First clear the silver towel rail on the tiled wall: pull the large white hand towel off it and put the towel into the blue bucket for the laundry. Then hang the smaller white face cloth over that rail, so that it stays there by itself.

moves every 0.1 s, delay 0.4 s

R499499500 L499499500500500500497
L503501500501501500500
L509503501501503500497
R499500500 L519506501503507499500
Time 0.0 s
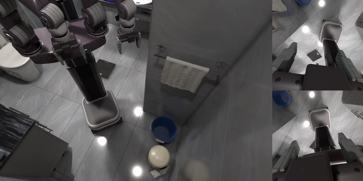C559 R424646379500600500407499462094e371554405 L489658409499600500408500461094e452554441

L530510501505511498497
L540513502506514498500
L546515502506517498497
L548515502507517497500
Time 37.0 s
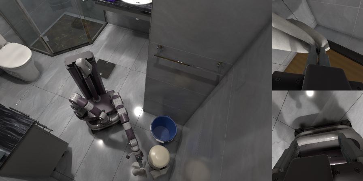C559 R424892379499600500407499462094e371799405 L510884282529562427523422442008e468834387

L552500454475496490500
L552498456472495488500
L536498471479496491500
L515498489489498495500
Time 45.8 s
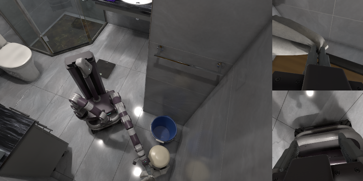C559 R424892379499600500407499462094e371799405 L528883266540532414513405471008e475858378

hold
hold
hold
hold
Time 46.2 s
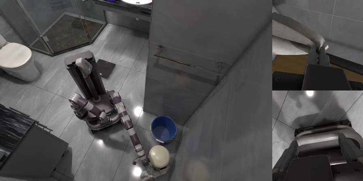C559 R424892379499600500407499462094e371799405 L528883266540532414513405471008e475858378

hold
hold
hold
hold
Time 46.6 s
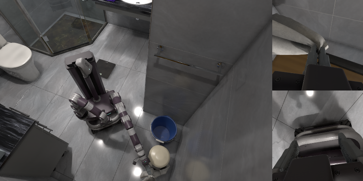C559 R424892379499600500407499462094e371799405 L528883266540532414513405471008e475858378

hold
L477504516510502504500
L454510534520505509500
L441511546525506511500
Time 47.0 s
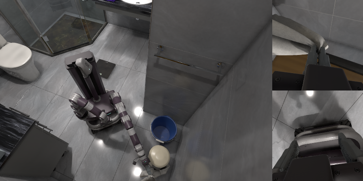C559 R424892379499600500407499462094e371799405 L528883266540532414513405471008e475858378

L433517551529507512500
L456518535521505508500
L510522493501499500500
L549528462486495495500
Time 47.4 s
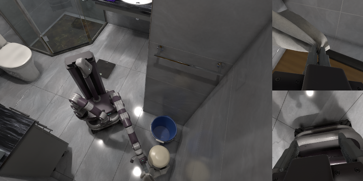C559 R424892379499600500407499462094e371799405 L518885273535545418517411459008e471844382

L556529459480495493500
L551527465479495491500
L536554482487496494500
L511600505502498500500
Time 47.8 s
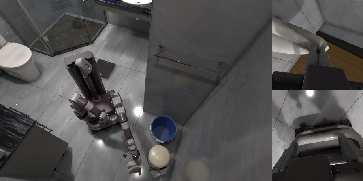C559 R424892379500600500407500462094e371799405 L505893284527565428522424439007e466835386

L494614518510499504500
L490593521510500505500
L492556516506500503500
L496523508
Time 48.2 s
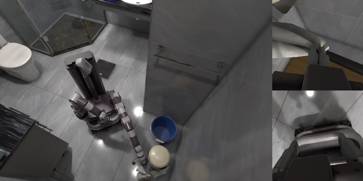C559 R424892379500600500407500462094e371799405 L525910269537544418518410460007e476867377

L499504502
hold
L500499501
hold
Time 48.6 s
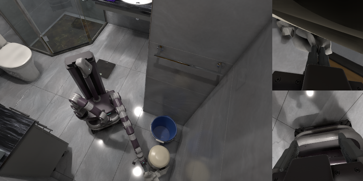C559 R424892379500600500407499462094e371799405 L523949276534556425524417449006e476889377

hold
hold
hold
hold
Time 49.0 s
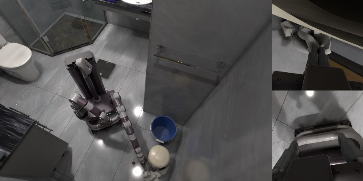C559 R424892379499600500407499462094e371799405 L523950277534557425524418449006e476890378

L498499503501500501500
L497499506502499501500
L495498511503500501500
Re500501500 L492498515504500501500e498478503
Re500502500 L490498519504500502500e496480507
Re500502500 L490499522505500502500e496480509
Re500501500 L489498522505500502500e496479508
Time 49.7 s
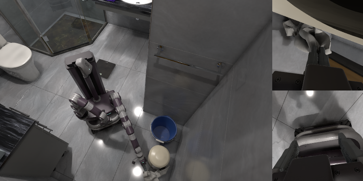C559 R424892379499600500407499462094e371799405 L522951278534558426525419447006e476887377

Re500500501 L489498522505500503500e496479508
Re500500500 L489499523506500503500e496479507
Re500500500 L489499523506500503500e497479507
Re500500500 L488498522506500503490e496479506
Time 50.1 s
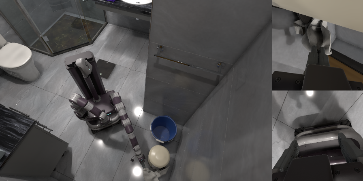C559 R424892379499600500407499462094e371799405 L518950286533563429526422443006e474877380

L487497522506501503500
L486497523506501502500
L486497523506501502500
L487497523507500503500
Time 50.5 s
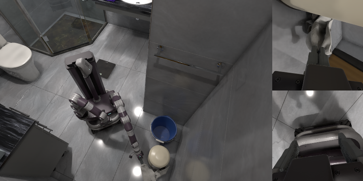C559 R424892379499600500407499462094e371799405 L513950295530569434529428437006e473868383

L487496523507500503500
L485494523507501503500
L485492523507501503500
Re500500501 L484489523508501503500e497470499
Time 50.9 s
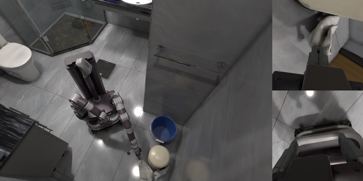C559 R424892379499600500407499462094e371799405 L507949305527575440531434431005e470859386

Re499500500 L483486522508502503500e498466497
Re500501500 L484486520507502503500e498469498
Re500502500 L487486517506501502500e498474499
Re500502500 L488487515505501502500e498478501
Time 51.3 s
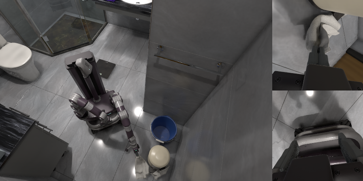C559 R424892379499600500407499462094e371799405 L500947315523581447533442425004e469848388

L486487516505502503500e495482507
L485485518506502503500e493482510
L488487517506501502500
L491490511505501501500
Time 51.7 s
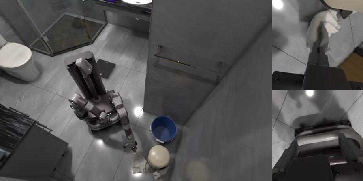C559 R424892379499600500407499462094e371800405 L493941323519587454533451420004e467835387

L495495506
hold
hold
hold
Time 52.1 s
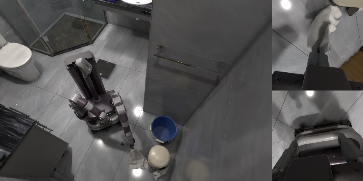C559 R424892379500600500407499462094e370800405 L488935330515591460533458416004e465827391

hold
hold
hold
hold
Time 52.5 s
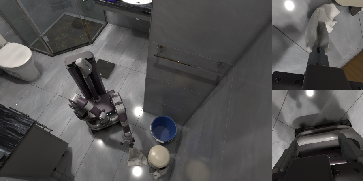C559 R424892379499600500407499462094e370800405 L487934332514592462532460414004e464826392

hold
hold
hold
L501492500500501499500
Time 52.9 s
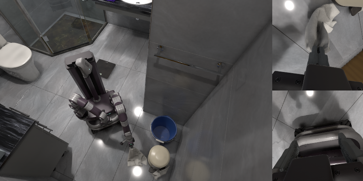C559 R424892379499600500407499462094e370800405 L487934332514592462532460414004e464826392

L503484500500502499500
L505472500500503498500
L507461499499505496500
L509453499499506495500
L510449499500507495500
L511447498499507494500
L511447499499507494500
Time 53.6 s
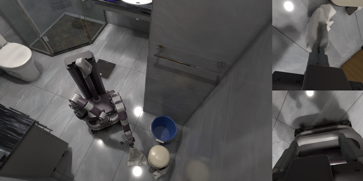C559 R424892379499600500407499462094e371800405 L488928332515591462529459414004e463822395

L512447499499507494500
L513447500499507494500
L516449502499507492500
L520450504498506491500
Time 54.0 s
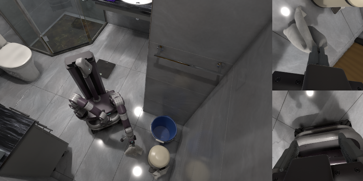C559 R424892379499600500407499462094e371800405 L492907331518589458517456412004e461812405

L524453507498506489500
L528454509498506487500
L530454510497505486500
L530455511497505486500
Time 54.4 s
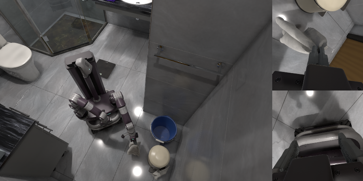C559 R424892379499600500407499462094e371800405 L498884332522586455503453412004e459806414

L530454511497505486500
L530455512498505487500
L531459514499504487500
L533464517500503487500
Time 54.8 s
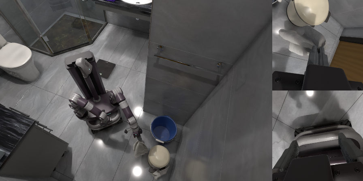C559 R424892379499600500407499462094e371800405 L510865335532580449487451414004e458803422

L536472522502502487500
L539479527504501487500
L541483531505499488500
L542486533506498488500
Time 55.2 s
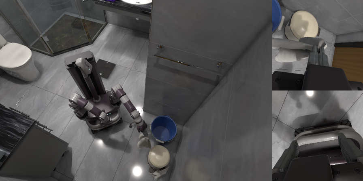C559 R424892379499600500407499462094e371800405 L523846340543571444471452417004e458801428

L543487533507498488500
L543487533507498488500
L542487534507498488500
L541487533507498488500
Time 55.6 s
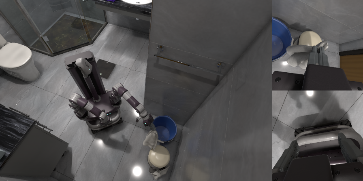C559 R424892379500600500407499462094e371800405 L540836351554565446461462416004e460801431

L539488530506498489500
L534490527505498490500
L525492520504499493500
L515494512503499495500
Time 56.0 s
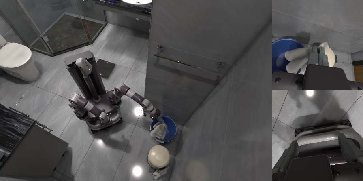C559 R424892379500600500407499462094e371800405 L558831366565560454458478412004e465802432

L507496506
hold
hold
hold
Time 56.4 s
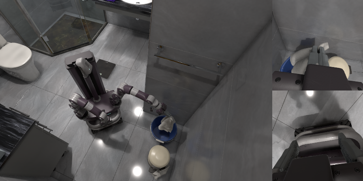C559 R424892379499600500407499462094e371800405 L573827377573555459457490410004e471804433

hold
hold
hold
L499499500
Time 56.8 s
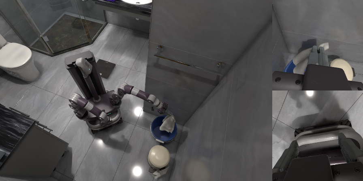C559 R424892379499600500407499462094e371800405 L575826378575553460457493410004e472804433

hold
hold
hold
hold
